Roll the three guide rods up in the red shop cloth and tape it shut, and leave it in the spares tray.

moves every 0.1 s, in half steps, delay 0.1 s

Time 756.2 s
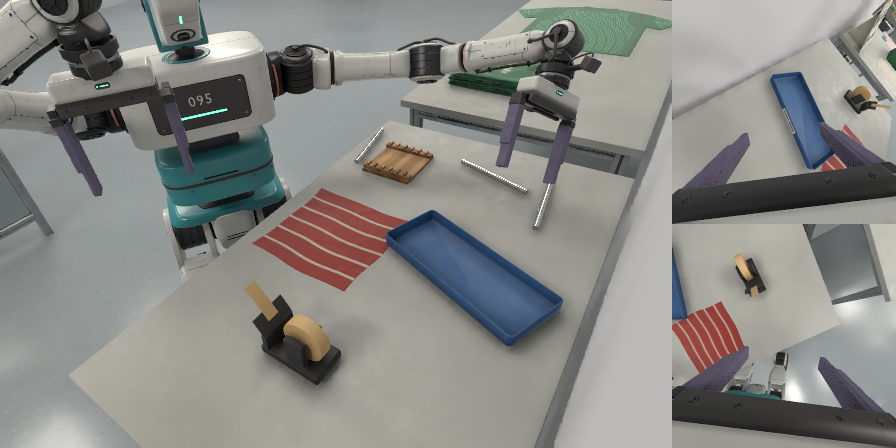C539 R413591395499600500407499464128e348558403 L582630436473580446413456477128e543598515

L540544545520538455500
L538538543521538459500
Re500500502 L538532542519536463500e499492510
L533526540520534469500
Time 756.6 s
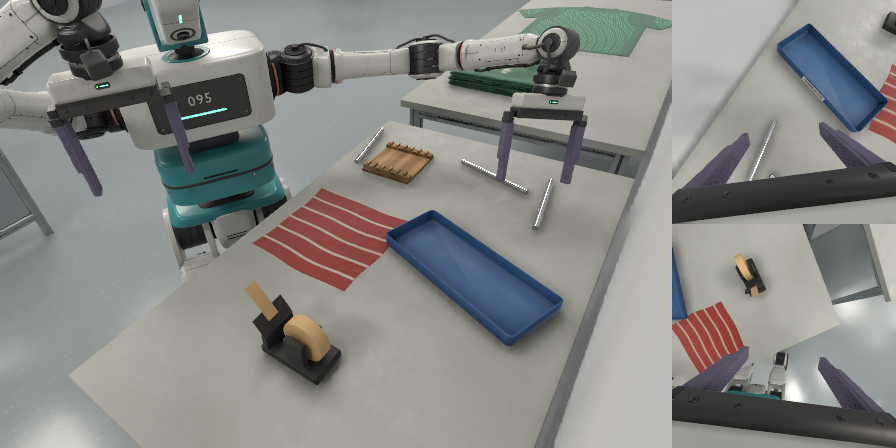C539 R414591395499600500407499464128e348558403 L592641447493594466400495505128e543596518

L531520536519532473500
L528518531517530476500
L526516529516526480500
L522512527516522484500
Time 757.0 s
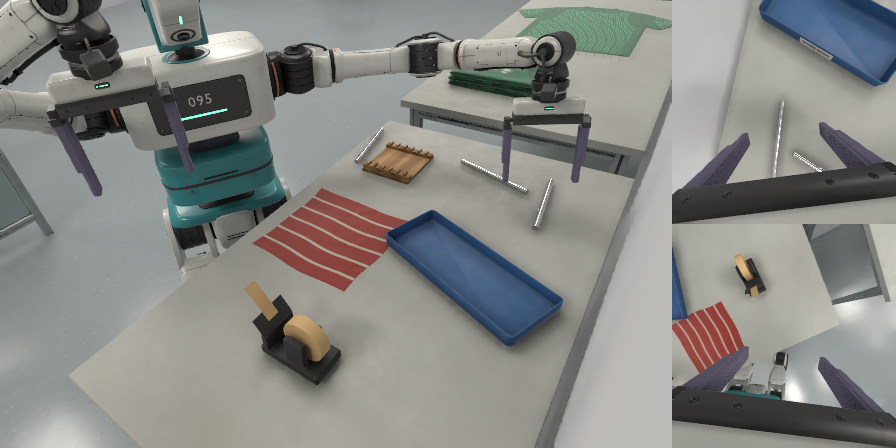C539 R414591395499600499407499464128e348558403 L599645455506598479405512529128e543596519

Re500500500 L517508522514518486500e499492506
L514506516511516489500
L512504513507512491500
L507504511505508495500
